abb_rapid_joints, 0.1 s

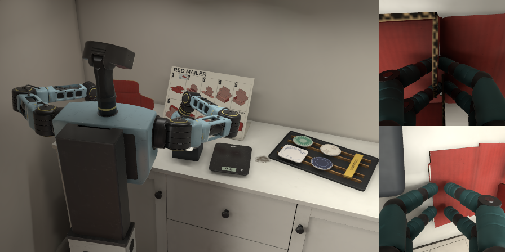R joints 72 40 -82 83 98 -70 -56, 523 -116 21, -2 43 -90, -5 90 43, 7, tips 18 -12 131, 19 11 131, -19 10 131, -19 -15 132. L joints 82 53 -93 95 83 -80 -46, 499 253 17, 3 1 -100, -1 100 1, 0, tips 19 1 128, 19 -12 127, -19 -5 129, -19 8 130. Torso joints 729. Base. Camera -1089 -472 1056, 85 14 -51, 17 -98 1
T_ROB_R: MoveAbsJ [72.4,40.0,-82.0,82.8,97.9,-69.7,-55.5], vmax, fine, tool0;
T_ROB_R: g_MoveTo 6.6;
T_ROB_R: Set_thumb [18.1,-12.0,131.1];
T_ROB_R: Set_index [18.6,10.8,130.9];
T_ROB_R: Set_middle [-18.6,10.2,131.1];
T_ROB_R: Set_ring [-18.6,-14.6,131.6];
T_ROB_L: MoveAbsJ [81.7,52.8,-93.4,95.1,82.7,-79.7,-46.1], vmax, fine, tool0;
T_ROB_L: g_MoveTo 0.0;
T_ROB_L: Set_thumb [19.0,1.0,127.8];
T_ROB_L: Set_index [18.6,-12.4,127.5];
T_ROB_L: Set_middle [-18.6,-4.6,128.7];
T_ROB_L: Set_ring [-18.6,7.7,129.8];
Set_torso [729.2];
Set_base [0.0,0.0,0.0];

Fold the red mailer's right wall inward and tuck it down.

T_ROB_R: MoveAbsJ [71.9,39.9,-80.8,82.4,99.8,-69.3,-57.0], vmax, fine, tool0;
T_ROB_R: g_MoveTo 4.6;
T_ROB_R: Set_thumb [18.1,-10.3,130.7];
T_ROB_R: Set_index [18.6,9.8,130.9];
T_ROB_R: Set_middle [-18.6,8.2,131.1];
T_ROB_R: Set_ring [-18.6,-10.3,131.2];
T_ROB_L: MoveAbsJ [80.6,52.0,-94.0,93.5,83.0,-79.1,-47.1], vmax, fine, tool0;
T_ROB_L: Set_thumb [19.4,-11.1,120.8];
T_ROB_L: Set_index [18.6,1.7,121.4];
T_ROB_L: Set_middle [-18.6,23.1,110.3];
T_ROB_L: Set_ring [-18.6,-23.5,110.0];
Set_torso [727.9];
Set_base [0.0,0.1,0.0];
